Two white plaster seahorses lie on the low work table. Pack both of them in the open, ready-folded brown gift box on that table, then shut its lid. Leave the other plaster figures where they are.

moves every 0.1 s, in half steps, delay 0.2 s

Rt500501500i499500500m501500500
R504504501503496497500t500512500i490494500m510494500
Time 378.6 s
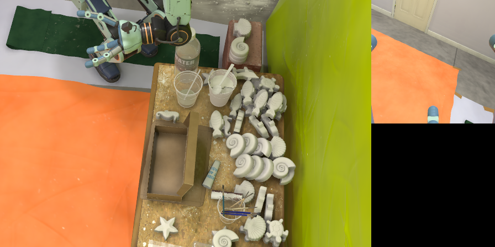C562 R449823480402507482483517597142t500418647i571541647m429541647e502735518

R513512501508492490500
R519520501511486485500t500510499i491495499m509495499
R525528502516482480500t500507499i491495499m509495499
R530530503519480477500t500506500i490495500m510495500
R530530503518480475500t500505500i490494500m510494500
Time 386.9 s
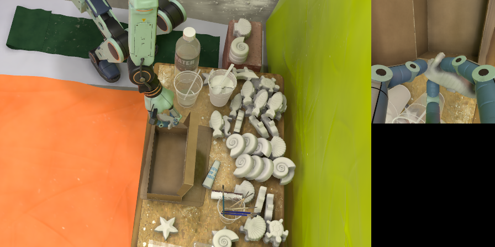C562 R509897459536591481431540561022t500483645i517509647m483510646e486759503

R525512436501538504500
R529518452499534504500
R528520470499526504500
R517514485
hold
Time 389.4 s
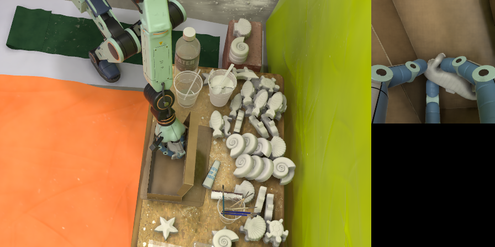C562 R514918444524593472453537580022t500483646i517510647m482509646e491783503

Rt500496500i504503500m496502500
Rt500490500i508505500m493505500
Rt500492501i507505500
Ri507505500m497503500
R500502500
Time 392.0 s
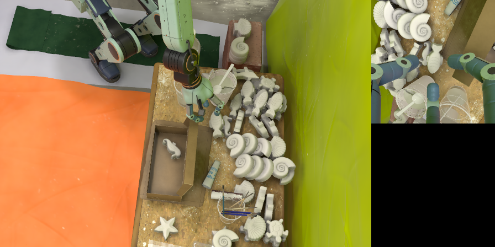C562 R541879461536593491410537524042t500471646i525515647m475514646e502750512

R550592529499466513500
R535578524499470513500
R521558517500476510500
R508530508500486506500
R503512503
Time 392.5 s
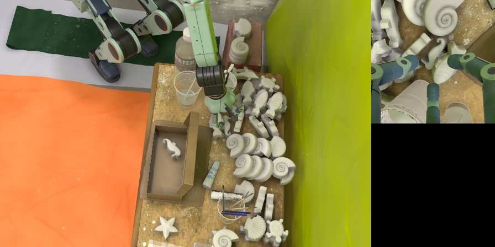C562 R553901468526597500403526495042t500471646i525515647m475514646e511771513

hold
hold
R502506501t500503500i496498500m503498500
R506512507t500512500i489494500m510494500
R511520510i489494500m510494500
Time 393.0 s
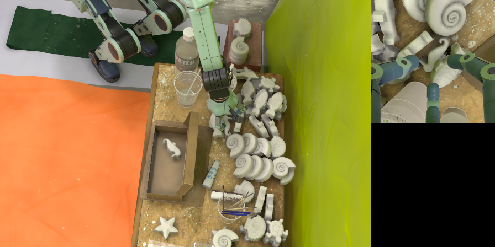C562 R554904469524597501403524491042t500471646i525514647m475514646e512773514

R511522510t500512500i489494500m511494500
R508524508t500504499i494496498m505497498
R506522507t500514493i482489489m517490490
R503520505t500504498i494497497m505497497
R501518504t500511495i487492492m513492492
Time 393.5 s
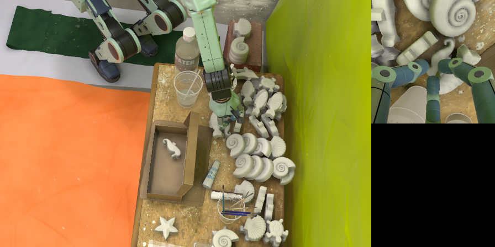C562 R556909471524597501403524491011t500486646i511506646m488507645e513778515

R499516502t500517491i479488484m521489485
R494514501t500497503i505503504m496503504
R487510499t500502499i495498498m504498499
R481504499t500496502i504503503m495503503
R481502499m497502502
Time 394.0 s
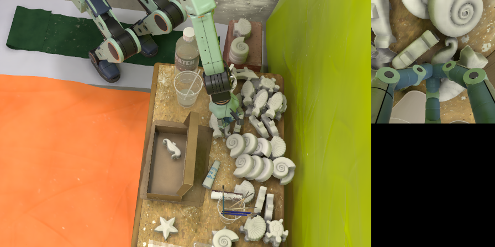C562 R555914472524597501403524491000t500491645i507503644m493504644e513782515

R485502498i504503502
Rt500499501
hold
hold
R498500500
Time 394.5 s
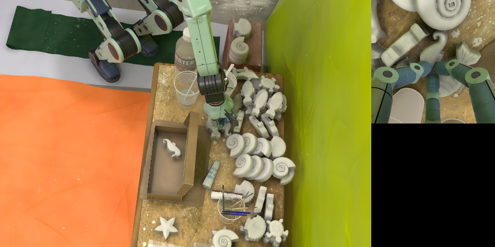C562 R552914471524597501403524491008t500488646i510506646m490505646e512781514

hold
R500498500t500488500i510506500m489507500
R504496501t500483500i515508500m485509500
R507496502i513507500
R507498502
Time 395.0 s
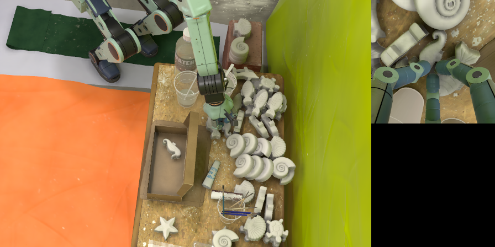C562 R552914472524597501403524491020t500481647i515509646m485508646e512781514

R506500500m497502501
R504502501
R502506501500504500500
R500510500500512500500
R494512500500514500500
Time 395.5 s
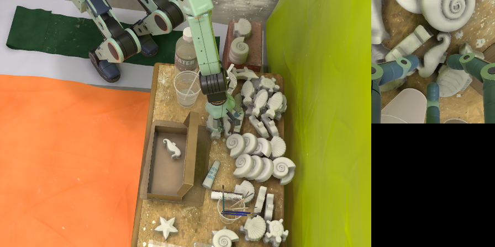C562 R553914472524597501403524492042t500471647i525514646m475514647e512781514

R487510499500512500500
R485506498500508500500
R483504498
R487502499500498500500m500502500
R498498500500494500500i500502501
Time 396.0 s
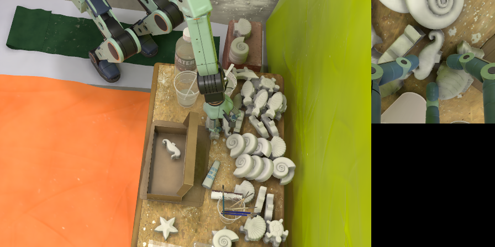C562 R551916472524597499403524501041t500471647i525513646m475513647e512781514

R511496501500490500500m500503500
R519496501500486500500
R515498502500486500500m499500500
Rm500499500
R502500500i500499500
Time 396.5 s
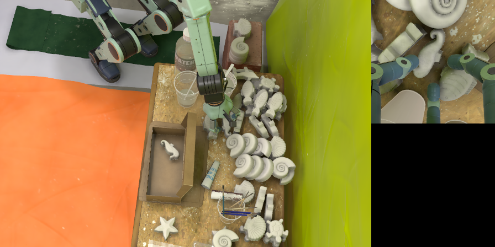C562 R552915472524597501403524493043t500471647i525515647m475515647e512782514

hold
hold
R500502500
R502506501
R505510503
R502512501
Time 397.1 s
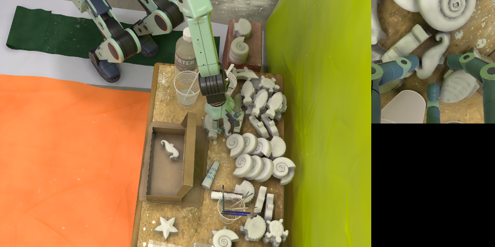C562 R553916472524597501403524491042t500471647i525514647m475515647e512783514

R500512500
R500512500
R500512500
R500512500
R500510500
